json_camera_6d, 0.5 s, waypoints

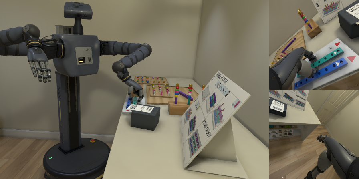R -404 -50 900, -4 97 26, 59 23 -78, 96, tips 15 -30 113, 21 123 113, 4 124 114, -13 124 110, -29 118 91. L 3 69 1196, -4 97 25, -100 -4 0, 13, tips 15 -32 124, 24 -60 124, 6 -60 124, -10 -42 57, -22 -41 52. Base. Camera 410, 4 -96 -26
{"right": {"position": [-0.404, -0.050, 0.900], "rotation": [0.809, -0.118, 0.575, 0.586, 0.233, -0.776], "gripper": 0.096, "thumb": [0.015, -0.030, 0.113], "index": [0.021, 0.123, 0.113], "middle": [0.004, 0.124, 0.114], "ring": [-0.013, 0.124, 0.110], "little": [-0.029, 0.118, 0.091]}, "left": {"position": [0.003, 0.069, 1.196], "rotation": [-0.011, 0.250, -0.968, -0.999, -0.042, 0.000], "gripper": 0.013, "thumb": [0.015, -0.032, 0.124], "index": [0.024, -0.060, 0.124], "middle": [0.006, -0.060, 0.124], "ring": [-0.010, -0.042, 0.057], "little": [-0.022, -0.041, 0.052]}, "base": [0.000, 0.000, 0.000]}

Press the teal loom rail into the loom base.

{"right": {"position": [-0.404, -0.050, 0.899], "rotation": [0.809, -0.118, 0.576, 0.586, 0.235, -0.776], "gripper": 0.096, "thumb": [0.015, -0.030, 0.112], "index": [0.021, 0.123, 0.113], "middle": [0.004, 0.123, 0.114], "ring": [-0.013, 0.124, 0.111], "little": [-0.029, 0.120, 0.090]}, "left": {"position": [0.005, 0.059, 1.194], "rotation": [-0.009, 0.255, -0.967, -0.999, -0.044, -0.002], "gripper": 0.014, "thumb": [0.015, -0.031, 0.124], "index": [0.023, -0.062, 0.125], "middle": [0.006, -0.061, 0.124], "ring": [-0.010, -0.041, 0.056], "little": [-0.021, -0.041, 0.051]}, "base": [0.000, 0.000, 0.001]}
